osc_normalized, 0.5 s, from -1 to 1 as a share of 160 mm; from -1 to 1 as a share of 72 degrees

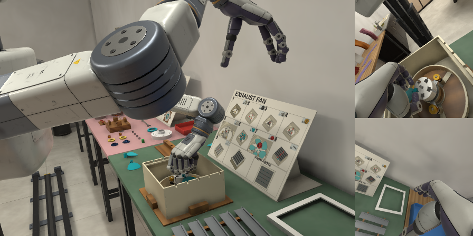R 623 -123 1260, 0 0 -100, 100 0 0, 96, tips 15 -12 123, 21 106 124, 4 106 125, -13 107 122, -28 104 102. L 490 105 886, -4 -5 -100, 93 36 -6, 9, tips 18 -30 107, 18 -64 108, 6 -44 74, -10 -41 65, -22 -39 59. Base. Camera 353 -762 1346, 14 95 -29, 98 -17 -8

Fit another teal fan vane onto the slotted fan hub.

[0.000, 0.000, 0.000, 0.000, 0.000, 0.000, -1.00, 0.000, 0.000, 0.000, 0.000, 0.000, 0.000, 0.000, 0.000, 0.000, 0.000, 0.000, 0.000, 0.000, 0.000, 0.000, 0.088, 0.037, -0.021, 0.071, -0.107, 0.000, 0.82, 0.000, 0.000, 0.000, 0.000, 0.000, 0.000, 0.000, 0.000, 0.006, 0.000, 0.006, 0.002, 0.000, 0.000, 0.000, 0.000, 0.000, 0.000]
